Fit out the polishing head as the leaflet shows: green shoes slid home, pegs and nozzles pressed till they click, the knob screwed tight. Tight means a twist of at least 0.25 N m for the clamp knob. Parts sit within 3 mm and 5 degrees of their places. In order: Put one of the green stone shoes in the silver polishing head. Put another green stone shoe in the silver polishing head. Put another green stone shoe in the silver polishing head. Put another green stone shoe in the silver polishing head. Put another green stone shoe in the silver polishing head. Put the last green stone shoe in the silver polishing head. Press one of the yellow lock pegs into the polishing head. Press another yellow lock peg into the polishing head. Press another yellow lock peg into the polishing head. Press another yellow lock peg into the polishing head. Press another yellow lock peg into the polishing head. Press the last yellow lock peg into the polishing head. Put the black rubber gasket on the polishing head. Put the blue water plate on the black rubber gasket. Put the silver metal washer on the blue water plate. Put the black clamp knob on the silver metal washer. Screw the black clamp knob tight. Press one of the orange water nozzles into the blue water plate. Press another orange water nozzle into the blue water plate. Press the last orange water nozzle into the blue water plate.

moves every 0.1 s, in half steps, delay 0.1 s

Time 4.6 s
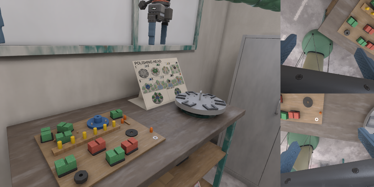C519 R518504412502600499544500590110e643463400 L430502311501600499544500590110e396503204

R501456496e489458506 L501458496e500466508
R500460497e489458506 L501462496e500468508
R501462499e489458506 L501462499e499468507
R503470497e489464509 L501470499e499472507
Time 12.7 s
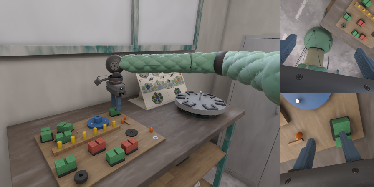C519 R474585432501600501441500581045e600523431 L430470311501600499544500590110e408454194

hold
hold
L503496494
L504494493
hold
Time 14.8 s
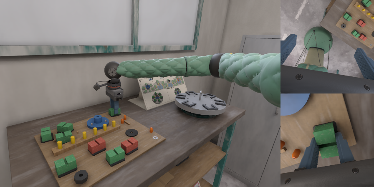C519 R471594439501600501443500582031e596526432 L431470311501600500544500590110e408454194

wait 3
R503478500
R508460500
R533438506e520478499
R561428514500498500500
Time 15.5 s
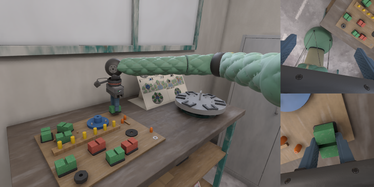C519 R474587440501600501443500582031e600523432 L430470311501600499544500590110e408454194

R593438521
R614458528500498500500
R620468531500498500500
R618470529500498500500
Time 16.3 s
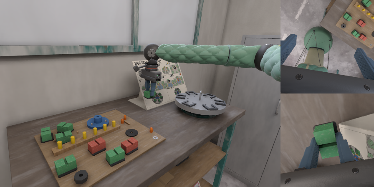C519 R523571453501600501440499580031e645513418 L430470311501600500544500590110e408455193

R620464531500496500500
R620464531e574488454
R623468531500498500500e571492451
R621470529e565494451
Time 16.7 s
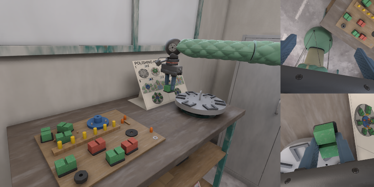C519 R550564461500600501438499579031e664510406 L431470311500600500544500590110e407455193

R623466531501498499500
R621462529501496499500
R620462528
R618464529500498500500e544498456
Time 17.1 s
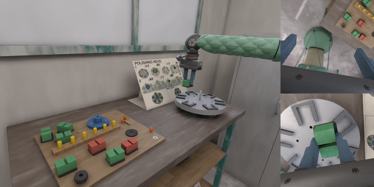C519 R577557468501600501437499578031e679507393 L431470311501600500544500590110e407455193

R611476528500498500500
R600494525
R570526519
R537558510e504506496
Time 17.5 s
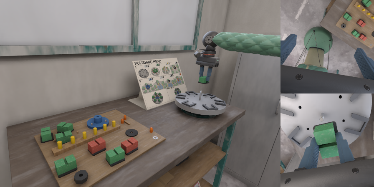C519 R597557474500600501436499577031e686506384 L431470311500600500544500590110e407455193

R514576502e495506506
R503578497e492504509
R500562497e490506513
R503540497e490508513
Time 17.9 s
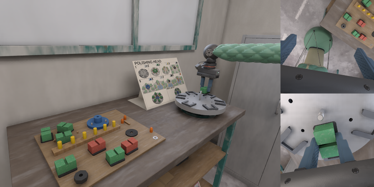C519 R599574474501600501436500577031e687508384 L430470311501600499544500590110e407455194

R503516497e490498510
Re490504510 Le500508514
hold
R500494497500498500500
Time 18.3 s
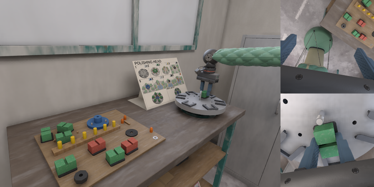C519 R599577474501600501436499577031e687508384 L431469311500600500544500590110e407454193

hold
hold
R501500499
R501506499500502500500
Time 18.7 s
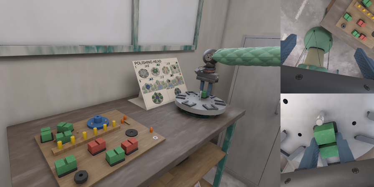C519 R599578474501600501435500576031e687508384 L431470311501600500544500590110e407455193

R503510497
R503508497
R506502503
R512496508
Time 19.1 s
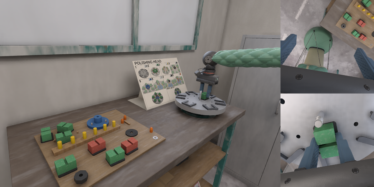C519 R600580475501600501436500577031e686508384 L431470311501600500544500590110e407455193

R522496515
R530496520
R533496523
R530496523e492510512
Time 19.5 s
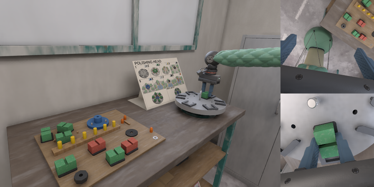C519 R605580479501600501436500577031e687507384 L431470311501600500544500590110e407455193

R527496520e493508510 Le499502513
R522496515
R516496509
R510496504
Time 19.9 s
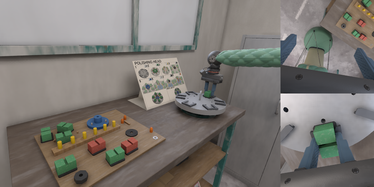C519 R610580483501600501436500577031e687508384 L431470311501600500544500590110e407455193

R506496500
hold
hold
hold
R501496499500500500500
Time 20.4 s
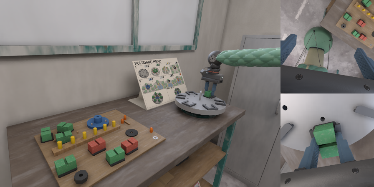C519 R610580483500600500436500577031e687508384 L430470311501600500544500590110e407455194

hold
hold
hold
R503496497501500499515
R503496497501500499512
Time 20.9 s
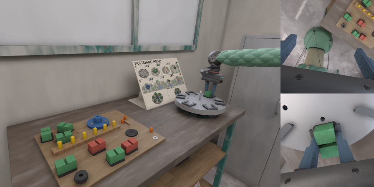C519 R610580483500600500436500577031e687508384 L431470311501600500544500590110e407455194

hold
hold
R501490499
R503474500
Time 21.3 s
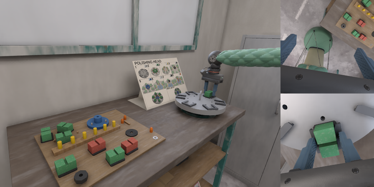C519 R611580484501600501436500577043e687508384 L431470311500600500544500590110e407455193

R500454497503500500500
R494432492
R479428475500500500500e497498503
R455450449e496500504
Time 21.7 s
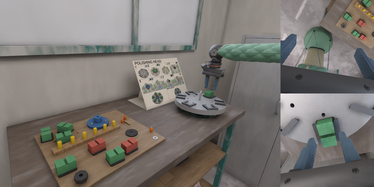C519 R609567482501600502436499577043e688506382 L431470311500600500544500590110e407455193

R433480428500500500505e493500507
R416498415e493504510
R411508411e486504517
R407508406499502501497e482500522
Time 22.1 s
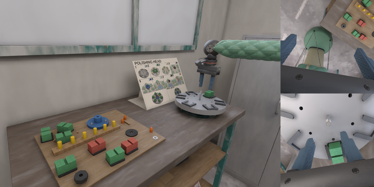C519 R591566465501600502436499577048e688506382 L431469311500600500544500590110e407454193

R407510404e477506528
R411504408e474502530
R410506406e467506538
R408504408500502500500e460508545
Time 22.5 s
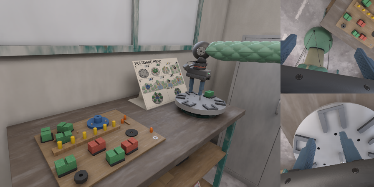C519 R571568444501600502437499578046e684507387 L431470311501600499544500590110e407455194

R407504406e452506551
R410504406e446506554
R408506405e439508558
R411506405499502501500e431512561
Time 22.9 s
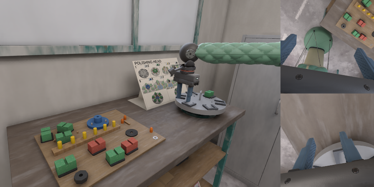C519 R550570424501600502438499578046e673508398 L430470311501600500544500590110e407455194

R415506406e425512562
R411502405e411512568
R412504406e402520569
R412504406499502501500
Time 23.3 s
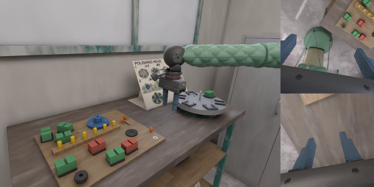C519 R531572404501600502439499579046e656512411 L430470311501600500544500590110e407454194

R412506403
R414506408
R414506410500500500500
R413506409500502500500
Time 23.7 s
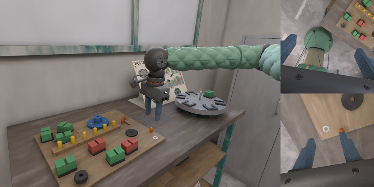C519 R511574384501600502440499580046e630516424 L430470311500600499544500590110e407454194

R412504406
R411502405e341524534
R415508412e346520523
R432524430e374522511
